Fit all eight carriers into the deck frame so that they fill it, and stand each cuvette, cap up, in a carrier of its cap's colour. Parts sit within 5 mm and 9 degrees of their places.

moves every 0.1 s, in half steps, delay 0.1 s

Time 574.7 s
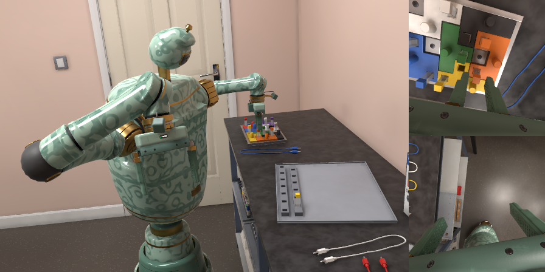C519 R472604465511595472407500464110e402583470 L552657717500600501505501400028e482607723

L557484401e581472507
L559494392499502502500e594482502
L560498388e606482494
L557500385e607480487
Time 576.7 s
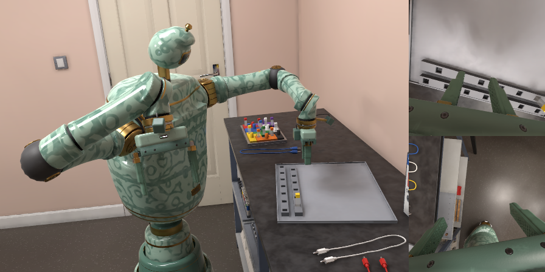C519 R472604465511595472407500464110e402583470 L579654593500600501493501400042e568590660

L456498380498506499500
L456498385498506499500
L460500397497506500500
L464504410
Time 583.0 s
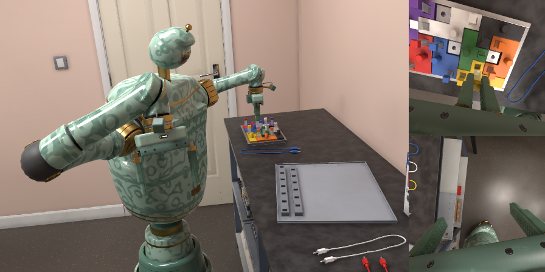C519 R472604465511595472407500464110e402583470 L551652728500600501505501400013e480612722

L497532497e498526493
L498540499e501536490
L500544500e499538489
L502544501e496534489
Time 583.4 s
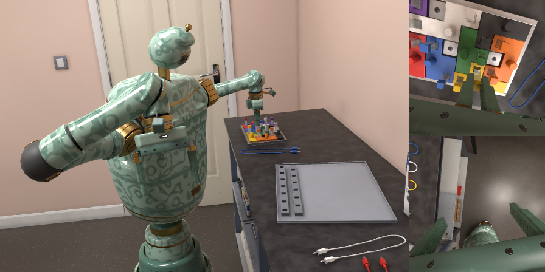C519 R472604465511595472407500464110e402583470 L550661727500600501505501400013e480619720

L500534500e499524492
L500518500e500516494
L500508500e500508497
hold
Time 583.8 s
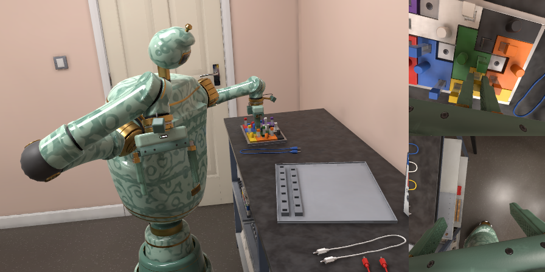C519 R472604465511595472407500464110e402583470 L550665727500600502505502400013e480622719

hold
hold
L500502500500498500510
L500502500500498500509
hold
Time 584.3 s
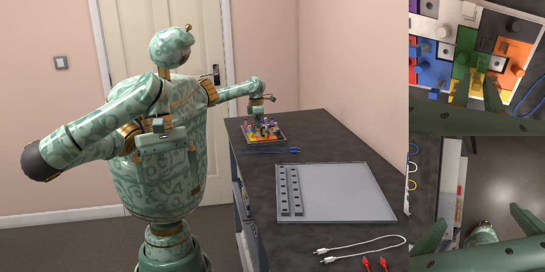C519 R472604465511595472407500464110e402583470 L550666727500600502506502400021e480622719

hold
L499488502
L499472502
L500450500
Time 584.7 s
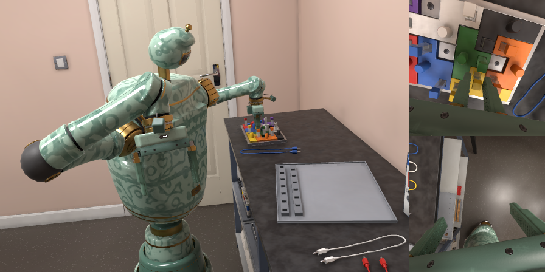C519 R472604465511595472407500464110e402583470 L550663728500600502506502400022e479620720

L498430499e505450515
L497410500500502500540e504442517
L499396504499504502540e508428515
L496386510499508502540e509418514
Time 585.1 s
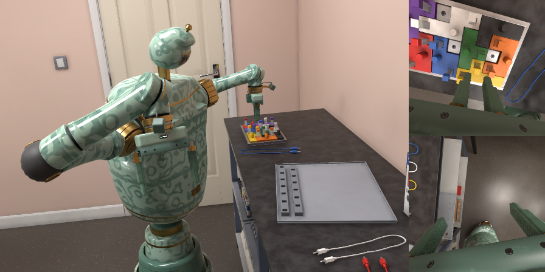C519 R472604465511595472407500464110e402583470 L550645728500600502505502400051e480608723

L495384515499512502540e511416509
L493400526499522502540e505420504
L492426540499532502519e500436500
L489458546498538499500e498460499
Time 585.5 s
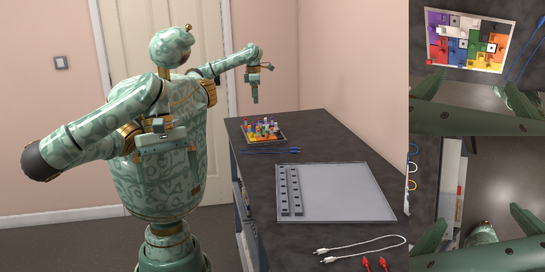C519 R472604465511595472407500464110e402583470 L549625733500600501490501401110e481592724

L490484545498536499500e498482499
L493496536500528500500e496494499
L493498526500520500500
L494500516500512500500
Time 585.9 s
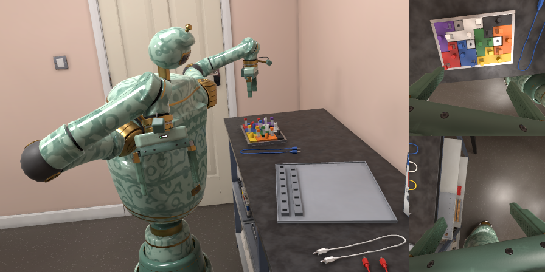C519 R472604465511595472407500464110e402583470 L547622740500600500468500405110e480590724

hold
hold
hold
L500498500
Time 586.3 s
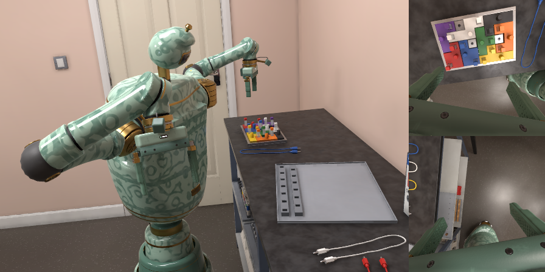C519 R472604465511595472407500464110e402583470 L547623741500600499467500406110e480590724

hold
hold
L500500500
hold
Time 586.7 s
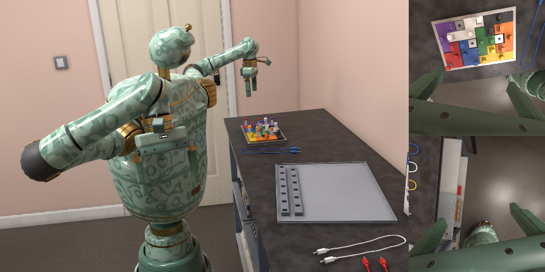C519 R472604465511595472407500464110e402583470 L547623741500600500467500406110e481590724

hold
hold
hold
hold
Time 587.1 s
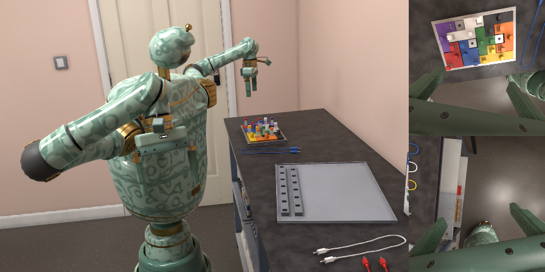C519 R472604465511595472407500464110e402583470 L547623741500600500467500406110e481590724

done
